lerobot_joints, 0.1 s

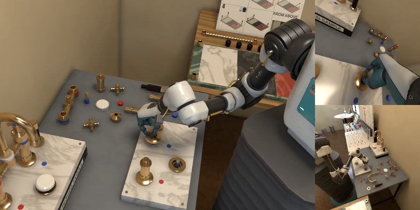R joints -17 23 129 -7 -96 65, 302 -364 73, -5 8 -100, 55 -83 -10, 4, tips 15 32 124, 16 58 125, 6 45 63, -10 43 56, -22 42 51. Torso joints 389. Base. Camera 701 304 938, -39 -62 -69, -88 46 8
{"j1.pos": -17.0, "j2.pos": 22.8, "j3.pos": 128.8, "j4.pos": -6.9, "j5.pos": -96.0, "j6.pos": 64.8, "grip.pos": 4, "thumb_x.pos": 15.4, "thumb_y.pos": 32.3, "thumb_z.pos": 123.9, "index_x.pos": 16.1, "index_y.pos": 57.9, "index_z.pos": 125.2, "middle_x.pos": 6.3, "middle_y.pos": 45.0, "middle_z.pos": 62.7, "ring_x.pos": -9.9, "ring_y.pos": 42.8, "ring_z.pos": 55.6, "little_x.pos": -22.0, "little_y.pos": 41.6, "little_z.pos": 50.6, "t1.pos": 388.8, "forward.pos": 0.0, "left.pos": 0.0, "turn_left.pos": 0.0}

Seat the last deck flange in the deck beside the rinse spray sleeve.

{"j1.pos": -17.5, "j2.pos": 22.9, "j3.pos": 128.8, "j4.pos": -7.1, "j5.pos": -95.2, "j6.pos": 65.2, "grip.pos": 0, "thumb_x.pos": 16.4, "thumb_y.pos": 45.2, "thumb_z.pos": 120.0, "index_x.pos": 17.8, "index_y.pos": 46.2, "index_z.pos": 120.9, "middle_x.pos": 6.3, "middle_y.pos": 45.0, "middle_z.pos": 62.5, "ring_x.pos": -10.0, "ring_y.pos": 43.0, "ring_z.pos": 55.5, "little_x.pos": -21.6, "little_y.pos": 41.7, "little_z.pos": 50.5, "t1.pos": 388.8, "forward.pos": 0.0, "left.pos": -0.1, "turn_left.pos": 0.0}
